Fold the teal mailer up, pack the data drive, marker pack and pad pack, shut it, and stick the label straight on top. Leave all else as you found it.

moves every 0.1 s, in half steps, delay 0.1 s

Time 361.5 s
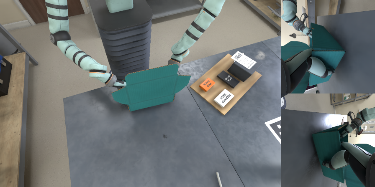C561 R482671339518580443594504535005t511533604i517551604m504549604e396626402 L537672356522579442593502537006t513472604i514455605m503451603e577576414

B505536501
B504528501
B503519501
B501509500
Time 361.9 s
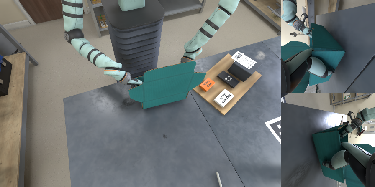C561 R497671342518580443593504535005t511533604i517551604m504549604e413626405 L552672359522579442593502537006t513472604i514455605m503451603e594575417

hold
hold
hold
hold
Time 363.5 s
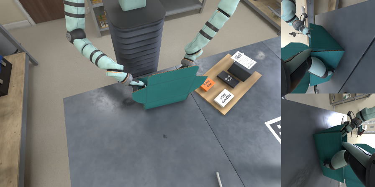C561 R497674342518580443594504535005t510533604i517550604m504549604e416627405 L552675360522579443593502537006t514472604i514455605m503451603e595579418

hold
hold
hold
hold
R501500502 L500500500
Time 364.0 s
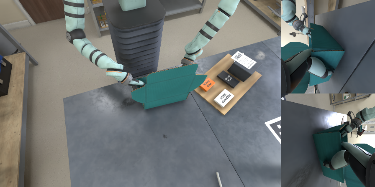C561 R497674342518580443594504535005t510533604i517550604m504549604e415627405 L552675360522579443593502537006t513472604i514455605m503451603e595579418

R501504502 L500502500
R499506502 L500502500t502482493
R499506502 L500502500
hold
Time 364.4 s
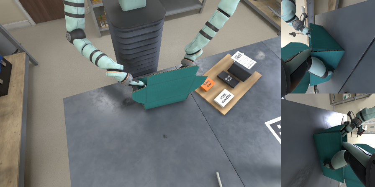C561 R497674342518580443594504535005t510533604i517550604m504549604e416627405 L552675360522579443593502537006t514472604i514455605m503451603e595579418

hold
R499500502t501512495i500495498m500496498 L500498500t502486495i502511495
R499496502t500504499i500498500m500499500 L500494500t501495499i501504499
R499494502t500499500i500501500m500501500 L500490500t500501500i500499500m500499500
R499486502t500499500i500501500 L501484502t500501500i499499500m500498500
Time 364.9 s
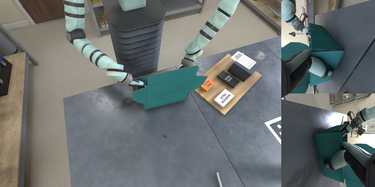C561 R497674342518580443594504535005t510532604i517551604m504549604e416627405 L552675360522580444593501537007t513472604i515455605m503451603e595579418

R499458504t500499500i500502500m500502500 L499468504t500502500i499499500m500497500
R497428505t500498500i500502500m500503500 L498452507t500502499i499498499m500497500
R495422505t500493500i500507500m500506500 L498444507t500506500i499493499m500494501
R496426507t501486500i500513501m500511500e487492491 L500444506t500511500i501485499m500488501
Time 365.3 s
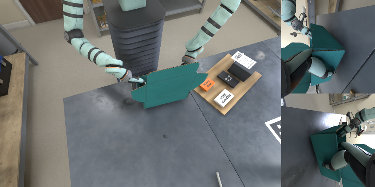C561 R497666343518580443593504535010t510530604i517553604m504552605e413625404 L552669360522579442593502538012t513474604i514452606m503448603e596573417

R493436506503506495500t502485500i500514501m500512500 L501446504t500515501i501482500m500485502
R493444506506514490500t502489500i501509501m500509501 L503450503t500518500i503479500m500482501
R489446505505518488500t502494500i501503500 L505452503502498501500t499519501i503480501m500480501
R483448507507520488500i501499500 L510454506505496503500t499514500i503484500m500484500
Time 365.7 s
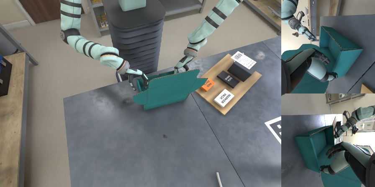C561 R496651344518580443595500530037t511515604i517567605m503564605e410624404 L552657361522579442593501538043t513489604i515434605m503432605e598562417

R479452506508524485500 L521454507510496506500m500492500
R476452504508524485500 L529454507512494507500
R474454505508524485500e494506524 L541454506510492506500
R471456502510526483500 L551456505510492506500
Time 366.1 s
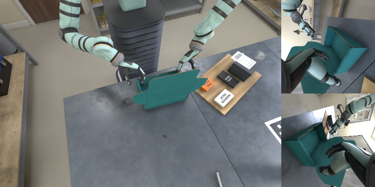C561 R491641345517582446598488513040t512513604i518566605m503565605e407625407 L557648362521583448591502541071t512502604i517419605m503418605e602551420

R469460500510526483500 L562458506512492507500
R467462501510526483500 L568460506512492507500
R468462498510528483500 L572464505512492507500
R472464495510528483500 L572466505512492507500
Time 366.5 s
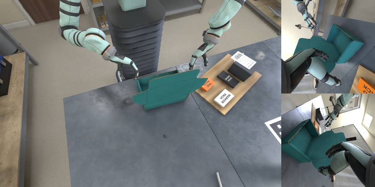C561 R484632345517584449597475492040t512513604i518566605m503565605e405626413 L570639363520588457588503547072t512502604i518418605m503418605e609545431

R476468496508526485500 L569470504512492507500
R480470495508526485500e520514520 L564474506512492507500
R481472493510526483500 L562476506512492507500e520516542
R481472493510526483500 L560478507512492507500
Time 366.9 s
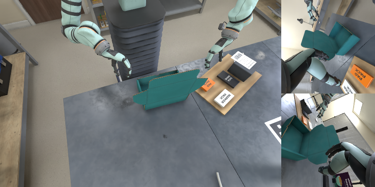C561 R479625344518586452589465470040t512513604i518566605m503565605e407628418 L585633365517593467585503553072t512502604i518418605m503418605e616546443

R482474495508526485500 L558480507510492506500e512518530
R484474494508526485500 L557478505510492506500e511522526
R484478494508524485500 L555482506510492506500
R482480495507522486500 L553484506510494506500e506522515
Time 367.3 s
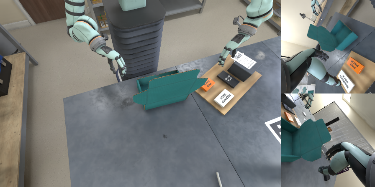C561 R476619342519587455576458451040t512513604i518566605m503565605e412630420 L599628366514596476581503558072t512502604i518418605m503418605e619549450

R484480494507522488500 L553482504509494504500
R486484493507522488500 L552486507509492504500e503520510
R486486493507520488500 L549488505507494504500
R486486493507520488500 L547490506507494504500e499520498
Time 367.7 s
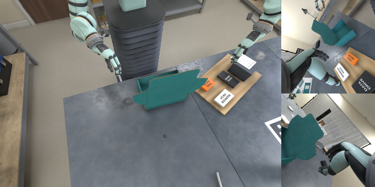C561 R472616340521588457561454436040t512513604i518566605m503565605e416632421 L611625367511598484578502562072t512502604i518418605m503418605e620554453

R486490493507520488500 L547492506509494504500
R488490493506518490500e515506496 L545492505507494504500e497520490
R493492496504512493500 L525494501
R496496501501504498500 L507498502502498499500
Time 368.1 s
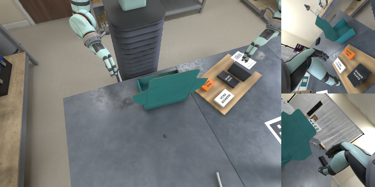C561 R470614339523588459547453425040t512513604i518566605m503565605e421633422 L622624369507599490576501566072t512502604i518418605m503418605e620558452

R497496503 L499496502
hold
hold
R498498501
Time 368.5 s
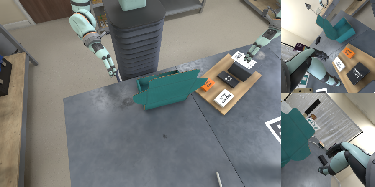C561 R470613339523588459545453424040t512513604i518566605m503565605e421633422 L623624369507599491575500566072t512502604i518418605m503418605e620558452

R496498501
R495496503 L496496501
hold
hold
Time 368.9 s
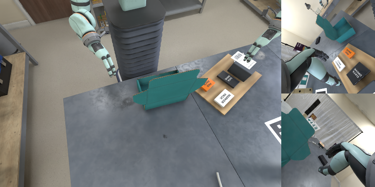C561 R469613339523588459545453424040t512513604i518566605m503565605e421633422 L623624369507599491575500566072t512502604i518418605m503418605e620558452

hold
Re493500496 L498500501
R498510501e479506491 L498510501e501536504
R498526501e470520487 L496524501e505568509
R498540501e467532486 L499540502e505582509
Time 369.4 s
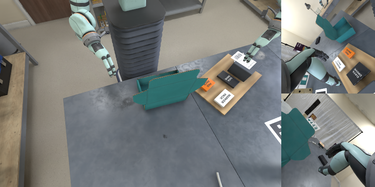C561 R469614339523588459545453424040t512513604i518566605m503565605e419633422 L623626369507599491575500566072t512502604i518418605m503418605e620561453

R498550501e468536490 L498550501500500500500e503586505
R498550501500500500500e473536493 L498548501e502578501
R498544501e479536491 L498542501500500500500e502568501
R497538503e481536491 L499538502e504562501
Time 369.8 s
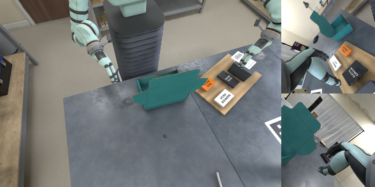C561 R469626338523588459545453424040t512513604i518566605m503565605e412641420 L623637369507599492575500566072t512502604i518418605m503418605e621579454

R497536503e482536488 L499536502e504560501
R498536501e482536486 L499534502e504560501
R498534501e481534484 L496532501e505560503
R499524502e482532478 L496522501e505554503
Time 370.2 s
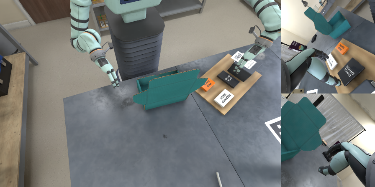C561 R469635339523588459545453424040t512513604i518566605m503565605e407649418 L623646369507599492575500566072t512502604i518418605m503418605e622593456

Re484518478 Le503538503
R497496503 L499496502
hold
hold
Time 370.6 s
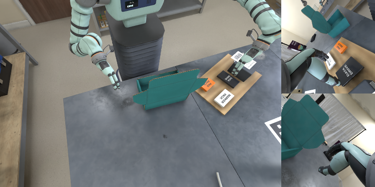C561 R469638339523588459545453424040t512513604i518566605m503565605e404654414 L623649368507599492575500566072t512502604i518418605m503418605e623601456

hold
L498514501501500498500
L496526501503500497500
L497532503503500497500
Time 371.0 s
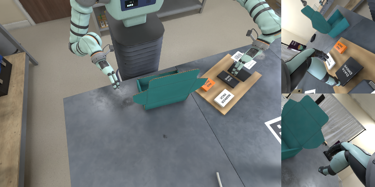C561 R469638339523588459545453424040t512513604i518566605m503565605e404653414 L623650369508599492575499566072t512502604i518418605m503418605e623601456

L497534503503500497500
L497536503503500497500
L497538503503500497500
L498538501
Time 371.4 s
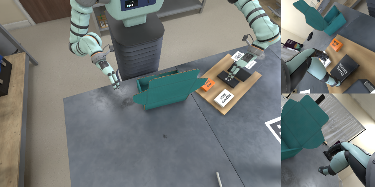C561 R469638339523588459545453424040t512513604i518566605m503565605e404653414 L623658369510599495575496566072t512502604i518418605m503418605e622605455

L498538501
L499536502
L499534502
L501530502
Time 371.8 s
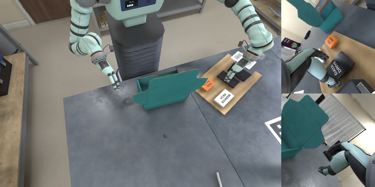C561 R469638339523588459545453424040t512513604i518566605m503565605e404653414 L623668369510599496575495566072t512502604i518418605m503418605e620610454

L498526501
L498514501
hold
hold
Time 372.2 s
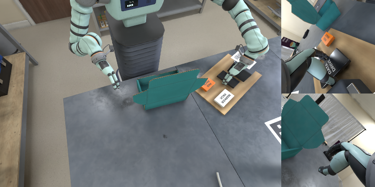C561 R469638339523588459545453424040t512513604i518566605m503565605e404653414 L623674369510599496575495566072t512502604i518418605m503418605e618613452

hold
Lt500495500i500506500m500505500
hold
Lt500495500i500506500m500505500
Lt500495500i500506500m500505500
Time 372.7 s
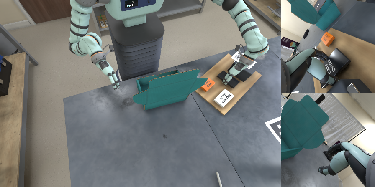C561 R469638339523588459545453424040t512513604i518566605m503565605e404653414 L623674369510599496575495566063t512498604i518424605m503422605e618613453

Lt500495500i500506500m500505500
Lt500495500i500506500m500505500
Lt501500500i500501500m500505500
Lt500497500i500503500m500501499
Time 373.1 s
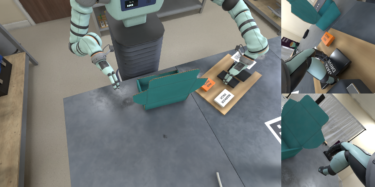C561 R469638339523588459545453424040t512513604i518566605m503565605e404653414 L623674369510599496575495566055t512495604i518428605m503427606e618613453

Lt501487500i500508500m500503499
Lt501478498i500513499m500505499
Lt501476497i500515499m500507499
Lt501476497i500516498m500508499
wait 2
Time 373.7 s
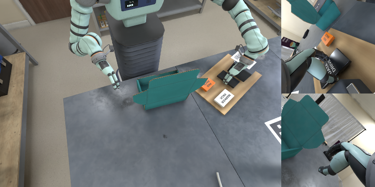C561 R469638339523588459545453424040t512513604i518566605m503565605e404653414 L623674369510599496575495566053t513493605i518429605m503428605e618613453

L496472501
L496448499
L491438498500496500500
L482438496500492500500
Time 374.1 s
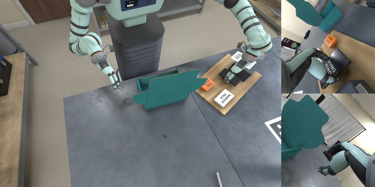C561 R469638339523588459545453424040t512513604i518566605m503565605e404653414 L622667369511599496575495566053t512494605i518429605m503428605e620610453

L472442495500490500500
L463448493500488500500
L456462491500484500500
L454478492501482502500
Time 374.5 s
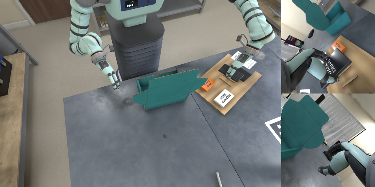C561 R469638339523588459545453424040t512513604i518566605m503565605e404653415 L616655367512599497568494573053t512494605i518429605m503428605e622604456

L453484494500478500500
L449484495500476500500
L441486497498476501500
L437486496498474501500
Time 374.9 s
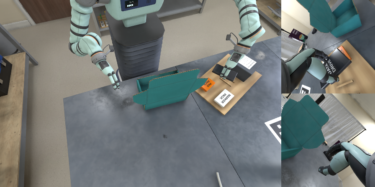C561 R469638339523588459545453424040t512513604i518566605m503565605e404653415 L605653365512599499555494584053t512494605i518429605m503428605e623601456

L433488497501472502500
L429490498501472502500
L429492496500472500500
L426492495500472500500
